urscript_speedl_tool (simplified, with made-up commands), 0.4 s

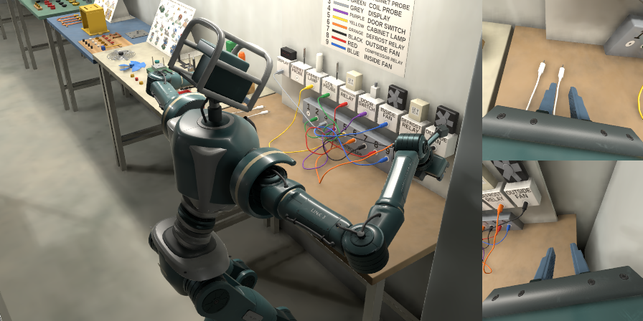R 485 776 1154, 51 71 49, 69 0 -72, 30. L -1 949 2004, 66 71 25, 35 0 -94, 25. Base. Camera 1021, -2 53 85, 100 4 0

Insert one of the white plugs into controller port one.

right: speedl(in_tool([0.000, 0.000, 0.000, 0.00, 0.00, 0.00]), a=5)
right: rq_move(185)
left: speedl(in_tool([-0.014, -0.013, 0.073, 0.00, 0.00, 0.00]), a=5)
left: rq_move(196)
set_base([0.000, 0.000, 0.000])
